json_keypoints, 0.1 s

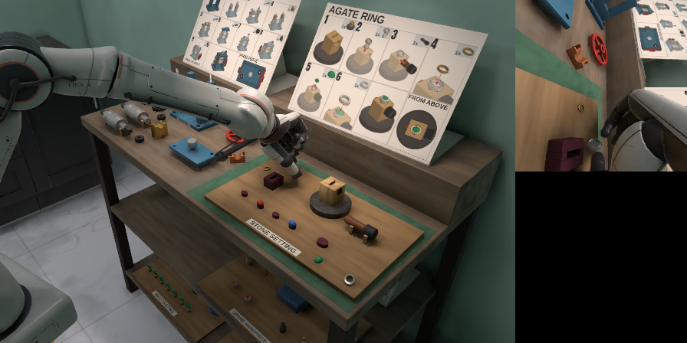R 720 -352 29, 33 -47 -82, 81 58 0, 15, tips 24 41 155, 24 93 157, 9 62 105, -14 57 94, -30 55 84. Camera -127 -764 641, 70 44 -55, 53 -85 0
{"arm": {"points": [680.6, -295.8, 127.3, 706.0, -362.2, 29.0, 734.9, -341.6, 28.9], "thumb": [24.5, 40.5, 155.0], "index": [24.4, 92.7, 156.5], "middle": [8.9, 61.7, 105.3], "ring": [-13.9, 57.2, 93.7], "little": [-29.9, 55.1, 84.3]}}

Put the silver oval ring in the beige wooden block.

{"arm": {"points": [680.0, -295.7, 118.7, 706.2, -361.8, 20.4, 734.9, -340.8, 20.4], "thumb": [24.6, 40.4, 155.0], "index": [24.2, 92.8, 156.6], "middle": [8.8, 61.9, 104.8], "ring": [-14.0, 57.6, 94.2], "little": [-30.0, 55.6, 83.7]}}
